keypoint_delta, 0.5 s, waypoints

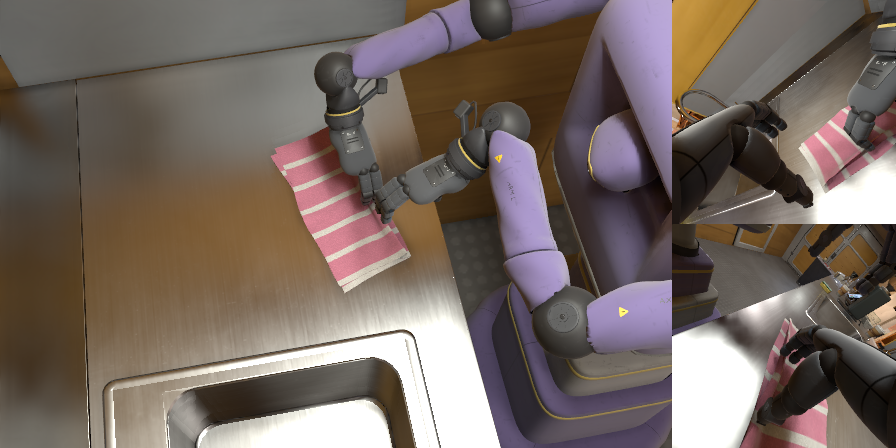R 33 1229 728, 0 100 -2, 30 -2 -95, 70, tips 16 -3 106, 26 83 107, 7 83 107. L 104 1110 610, -16 98 -6, 90 17 40, 79, tips 16 7 105, 26 -87 106, 7 -87 106. Camera 1262, -1 89 46, 100 1 0

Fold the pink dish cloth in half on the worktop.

R503515503507501481495501517t501513501i500490500m500495500 L500500500504501502496499498t500500500i500500500m500500500
